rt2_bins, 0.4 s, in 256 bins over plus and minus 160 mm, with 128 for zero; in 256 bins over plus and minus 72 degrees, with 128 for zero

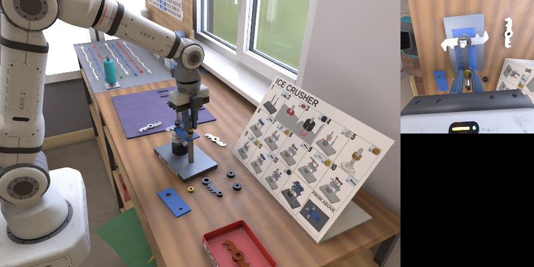R 515 63 156, 1 0 -100, 97 25 1, 17. Camera 266 -694 643, 29 79 -54, 94 -35 0

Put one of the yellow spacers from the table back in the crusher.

0 128 128 129 128 128 128 186
